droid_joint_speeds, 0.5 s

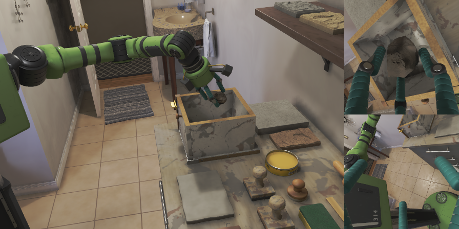R joints 52 36 -11 125 -65 84 1, 353 -56 1312, -6 93 -37, 97 -3 -24, 102. L joints 54 78 -42 92 55 -95 -137, 466 585 1113, 19 45 -88, 63 -74 -24, 57. Torso joints 830. Camera 945 -202 1594, -56 66 -50, 79 61 -8

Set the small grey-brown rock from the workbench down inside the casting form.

[0.00, 0.00, 0.00, 0.00, 0.00, 0.00, 0.00, 0.00, -0.34, 0.09, -0.15, -0.31, 0.08, 0.59, -0.04, 0.53, 0.000]
